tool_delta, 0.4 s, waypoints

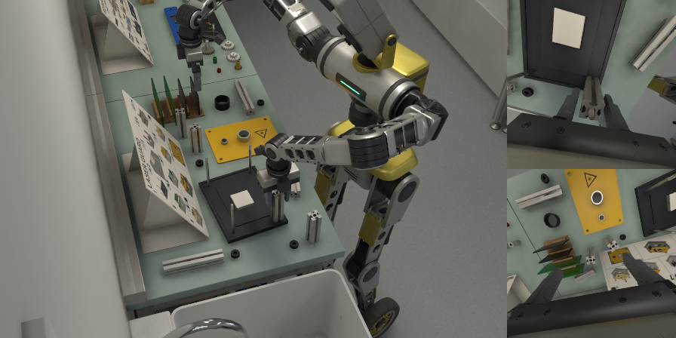R -187 1218 1593, 0 100 0, 24 0 -97, 110. L 64 1379 1223, 0 100 0, 92 0 40, 44. Base. Camera 1475, 0 72 70, 100 0 0

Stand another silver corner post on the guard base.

R500500500 L500500486500500500500 B500500500
